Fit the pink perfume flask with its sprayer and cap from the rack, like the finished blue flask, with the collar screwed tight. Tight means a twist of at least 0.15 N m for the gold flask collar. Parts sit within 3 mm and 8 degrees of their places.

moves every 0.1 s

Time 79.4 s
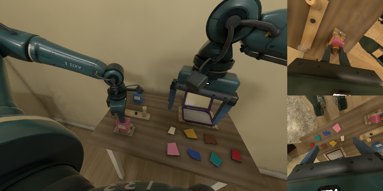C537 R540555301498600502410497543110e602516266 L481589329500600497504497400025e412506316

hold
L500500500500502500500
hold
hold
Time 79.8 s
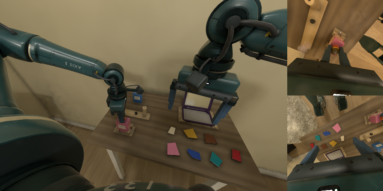C537 R540555301498600502410497543110e602516266 L481589329500600497503497400025e412506316

hold
L500500500500501500500
hold
L500500500500502500500
hold
L500500500500502500500
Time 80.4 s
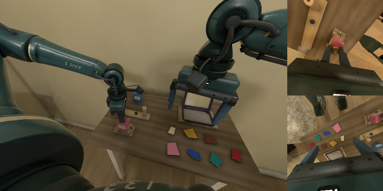C537 R540555301498600502410497543110e602516266 L481589329500600497501497400025e412506316

L500500500500502500500
L500500501500502500500
hold
hold
hold
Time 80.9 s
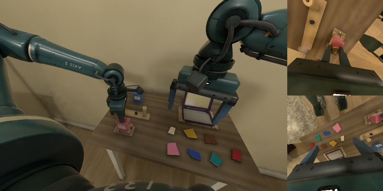C537 R540555301498600502410497543110e602516266 L481589329500600497500497400025e412506316

L500500500500502500500
hold
hold
L500500500500502500500
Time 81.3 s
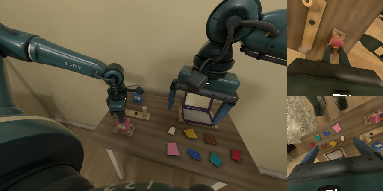C537 R540555301498600502410497543110e602516266 L481589329500600497498497400025e412506316

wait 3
L500500500500501500500
hold
hold
L500500500500502500500
hold
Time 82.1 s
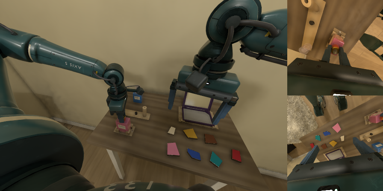C537 R540555301498600502410497543110e602516266 L481589329500600497497497400025e412506316

L500500500500502500500
L500500500500503500500
hold
hold
